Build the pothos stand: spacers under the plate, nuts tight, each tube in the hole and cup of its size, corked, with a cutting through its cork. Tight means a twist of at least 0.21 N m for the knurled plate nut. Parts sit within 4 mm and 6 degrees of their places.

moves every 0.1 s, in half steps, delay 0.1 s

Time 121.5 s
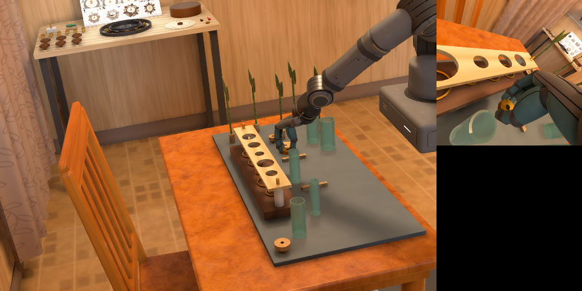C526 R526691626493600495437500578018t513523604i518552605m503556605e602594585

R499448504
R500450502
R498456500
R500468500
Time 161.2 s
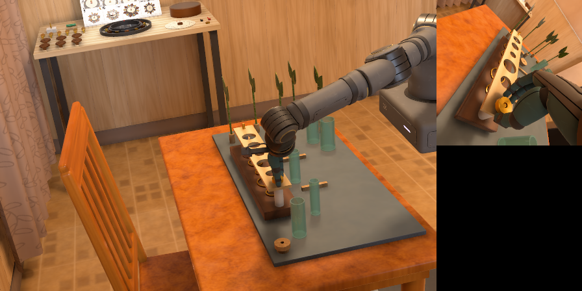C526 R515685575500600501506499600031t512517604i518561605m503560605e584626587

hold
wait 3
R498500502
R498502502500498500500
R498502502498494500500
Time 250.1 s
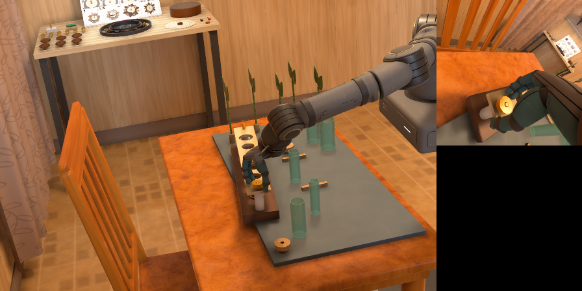C526 R503686573500600500443500582047t513509605i518569606m503569605e593625581

R500498502500492500500
R500500502500482500500
R500500502500470500500
R498500502500456500500
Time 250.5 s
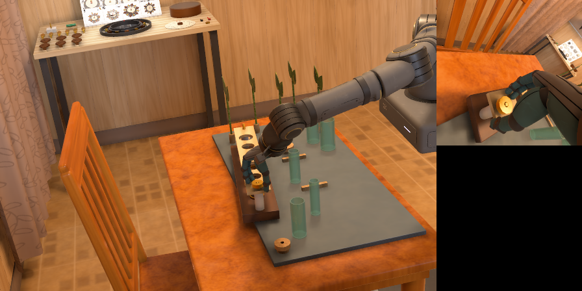C526 R503686573500600500438500578048t513509605i518569606m503569605e594625580

R500498502500446500500e539472482
R500498502500438500500
R500500502500436500500
R498500502500434500500
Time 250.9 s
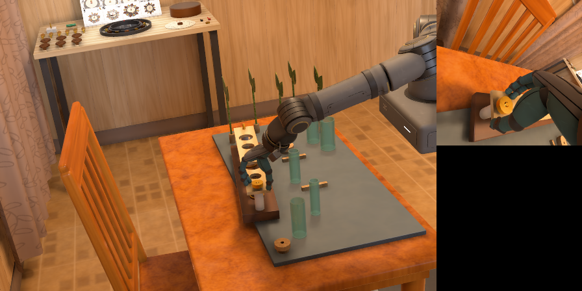C526 R503686573500600500416500554048t513509605i518569606m503569605e600620577

R499500504500434500500
R499500504500434500500
R500498502500436500500
R500500502500436500500
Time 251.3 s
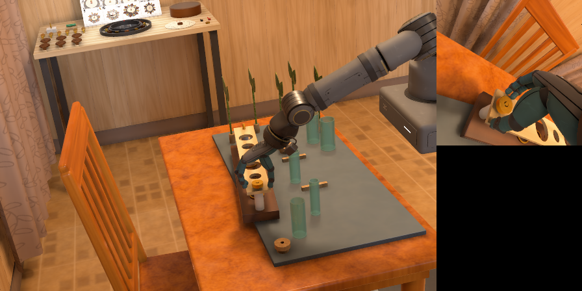C526 R503686573500600500402500518048t513509605i518569606m503569605e600608579

R500500502500434500500
R500500502500434498500m501501500
R500498500500434498500t500500499
R500498500498434498500
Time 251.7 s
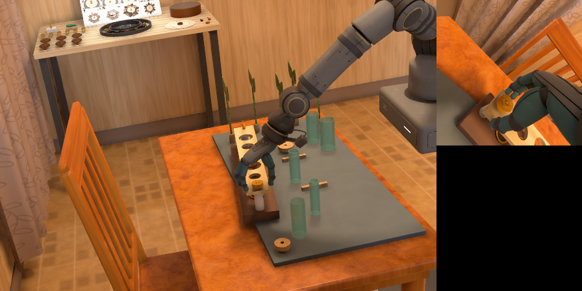C526 R503686574500600501402500479049t513508605i518570606m503569605e591594593

R500498500498432500500
R498498502498432500500t500505500i500497499m500498500
R498498502498432500500t500506500i500495499
R496498503498434498500t500507500i500495500e456520576
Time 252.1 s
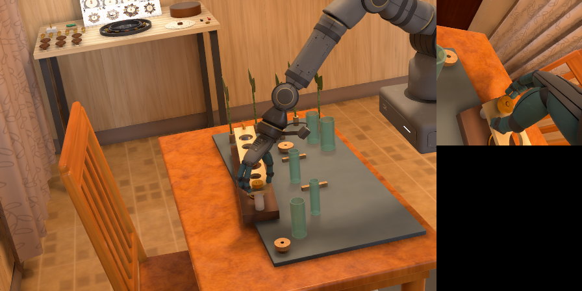C526 R503686573499600501418500443045t513511604i517568605m504569605e579588613

R498498502498434498500t500497500i500502500m500501500e463526559
R498498502500436498500t500496500i500503500
R501500504500436498500
R501500504500440498500t499500500i500499500m500499500
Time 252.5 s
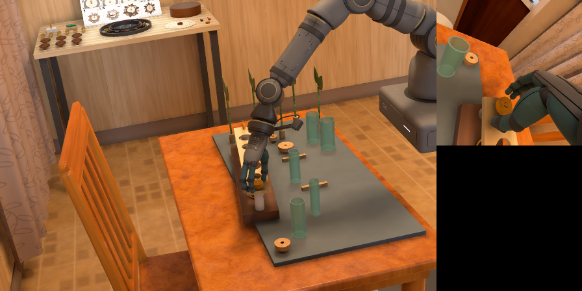C526 R503685573499600500446500416045t513511604i517569605m504569605e572592624

R501500504500442498500t500501500
R500500502500446498500i500499500m499500500
R500500502500446500500t500506500i500497500m500499500
R500500500498450500500t500502500i500498500m500498500
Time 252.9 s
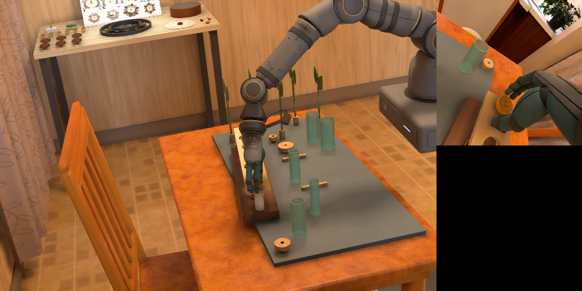C526 R503686573500600500478500402044t513511604i517568605m503568605e568599628

R500498500498456500500t500502500m500499500
R500498500500466498500t500505500i500496500m500497500
R500498502500476500500t500500501i500499500m500500501
R500500502500484500500t500504500i500497500m500499500
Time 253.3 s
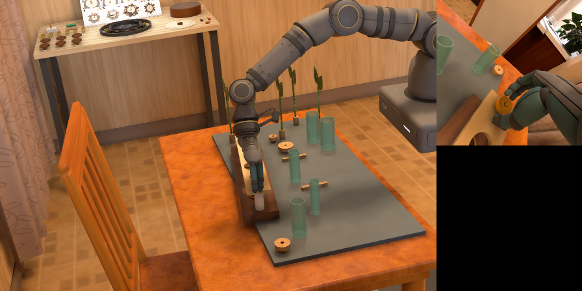C526 R503685573500600500503500400036t513516604i517564605m504566605e565606627

Rt500498500i501500500m500498500
hold
Rt500498500i500501500
hold
hold
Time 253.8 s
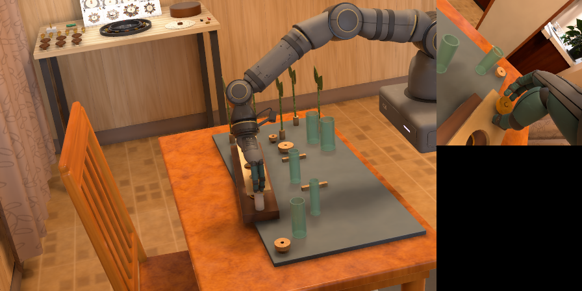C526 R503686573500600500509500400037t513515605i518564605m504564605e565608627

Rt500505500i500495500m500495500
hold
Rt500505500m500495500
Rt500505500i500495500m500495500
Rt500504500m500495500
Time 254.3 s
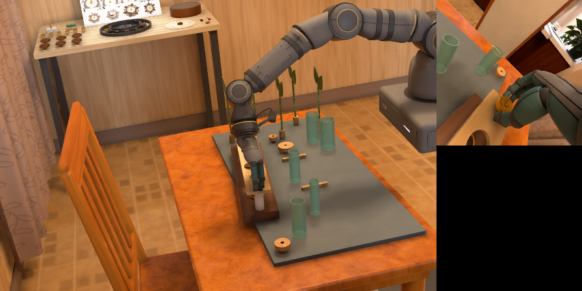C526 R503686573500600500508500400027t513519605i518559605m504559605e565608627

Rt500505500i500495500m500495500
Rt500502500i500499500m500499500
Rt500506498i500497499m500499499
Rt501510497i499494498m500497498
Rt501511497i499493498
Ri500492498m500495498
Rm500496499
hold
Rt500507498i499495499m500497499
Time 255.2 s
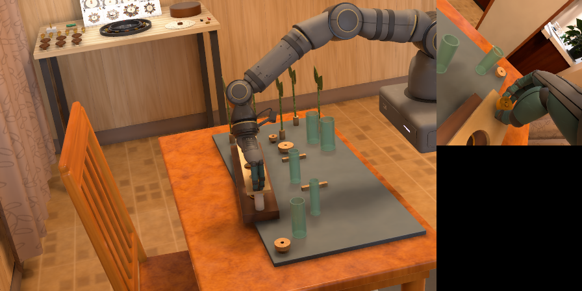C526 R503686573500600500509500400021t513522604i518557605m503556605e565608627

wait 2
R500498502500504500500
R500500502500510500500
R500498502500520500500
R498498500500530500500
R498498500500538500500
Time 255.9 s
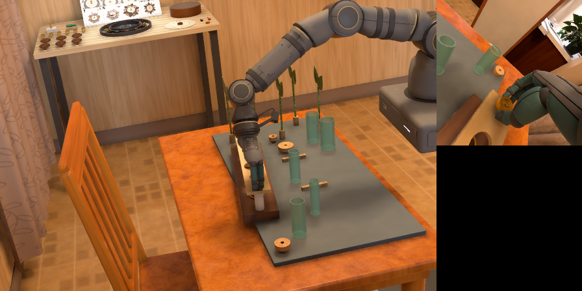C526 R503686573500600500501500400021t512522604i518557605m503556605e565607627

R498498502500544500500
R498498502500546500500
R500498502500548500500
R500498502500548500500
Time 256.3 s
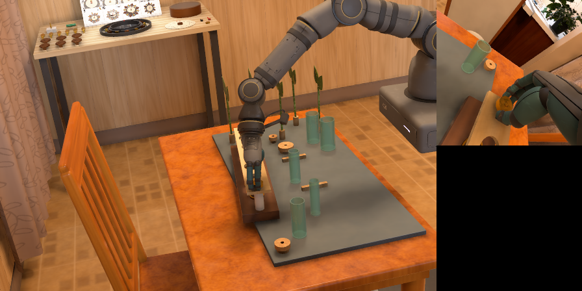C526 R503686573500600500476500403021t512523604i518557605m503555605e567600628

R500498502500548500500
R500498500500548500500t503508499
R500498500500548500500
R500498500500548500500
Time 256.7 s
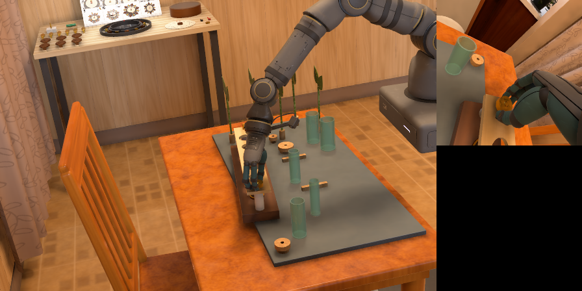C526 R503686573500600499449500414020t512523604i518557605m503555605e570594627

R500500500500548500500
R500500500500548500500i500494498
R500500502500548500500t502510498i500493498
R500500502502548500500t503511497
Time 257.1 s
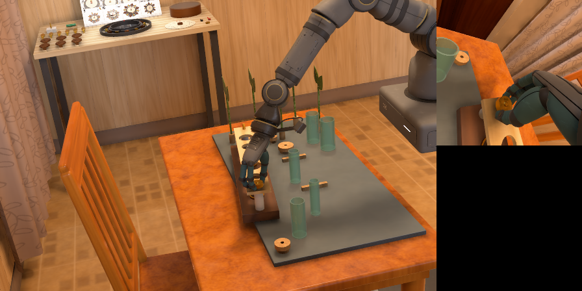C526 R503686573500600499426500432020t512522605i518556605m503555605e574590622

R500500500502548500500i499493498
R500500500502548500500
R500500500500548502500
R500502500500548502500
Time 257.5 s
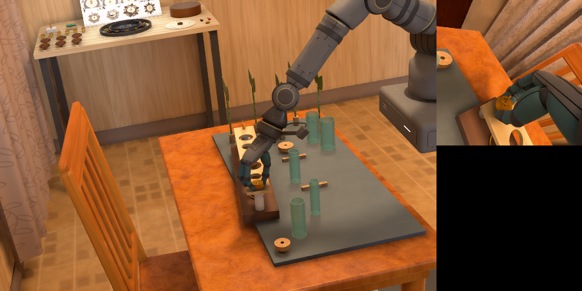C526 R503686573501600500410500456020t512523604i518556605m503555605e580588611

R500502500500548502500
R498500500502548500500
R498500500502548500500
R498500500502548500500
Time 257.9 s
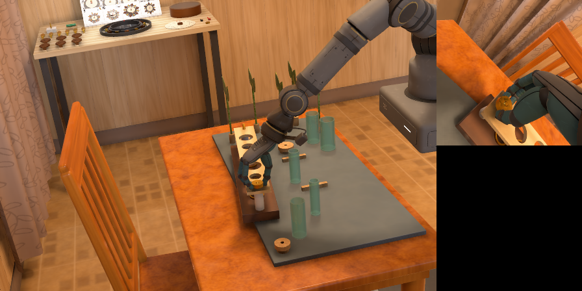C526 R503686573500600499401500484020t513523604i518556605m503554604e589592595

R498500500500550502500
R498500500500550502500
R498500500502548502500
R498500500502548500500
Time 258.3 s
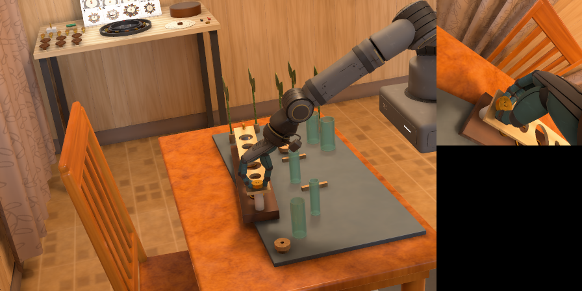C526 R503686573500600499401500513020t512523604i518556605m503554604e598602583

R498500500502548500500
R498500500500550500500
R500500500502548500500
R500500502500548500500
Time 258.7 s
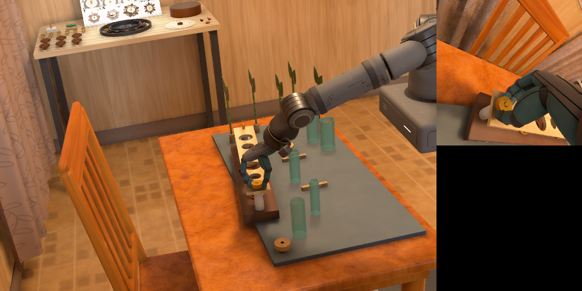C526 R503686573499600499409500541020t512523604i518556605m503555605e602613577

R500500502502548500500e486548501
R500500502500548500500e476544505
R498502502502548498500
R500502502500544498500
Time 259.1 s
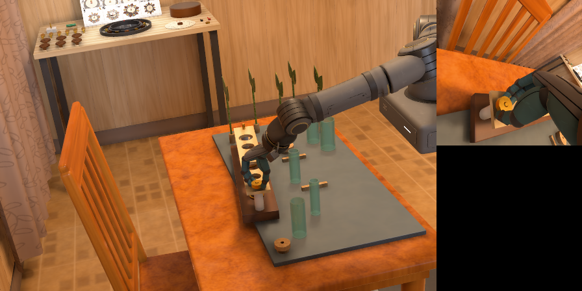C526 R503686573499600500424499565020t512523604i518556605m503555605e600621577

R501502504502540498500
R501502504500530500500
R500502502502520500500
R498502502500510500500
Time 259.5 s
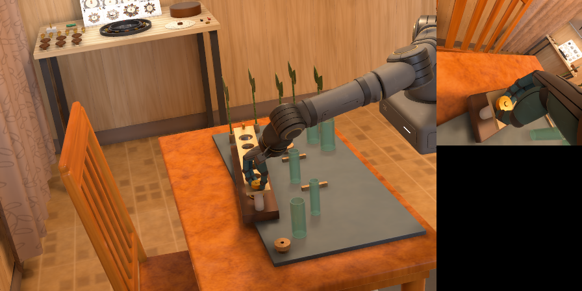C526 R503686573499600500441499580020t512523604i518556605m503555605e594626580

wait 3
Rt502505499i500496499m500499500
Rt499500500i500499500m500500501
Rt500499500i500501500m500501500
Rt500499500i500502500m500502500
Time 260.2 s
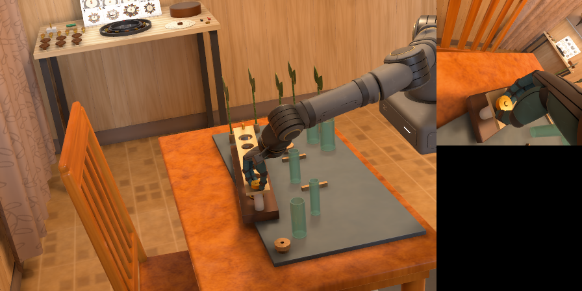C526 R503686573499600500443499582021t512522604i518557605m503555605e593626581

Rt501498500i500503500m500503500
Rt501497500i500503500m500503500
Rt501491500i500509500m500509500
Rt500489500i500514500m500511500
